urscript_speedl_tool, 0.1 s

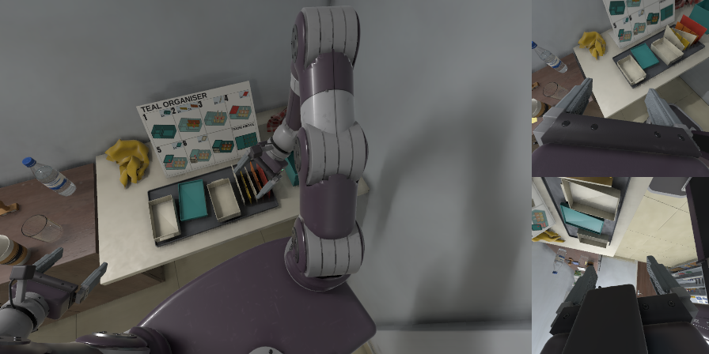R -47 658 378, -57 76 -29, 67 23 -71, 91. L -433 616 136, 4 63 78, 93 27 -26, 94. Base. Head -30 59. Camera 920, 0 86 51, 100 0 0

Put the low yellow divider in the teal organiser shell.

speedl(in_tool([0.052, -0.017, 0.048, -0.04, 0.34, -0.56]), a=5) # right
rq_move(0) # right
speedl(in_tool([0.000, 0.000, 0.000, 0.00, 0.00, 0.00]), a=5) # left
rq_move(0) # left
set_base([0.000, 0.000, 0.00])
set_head([0.00, 0.00])
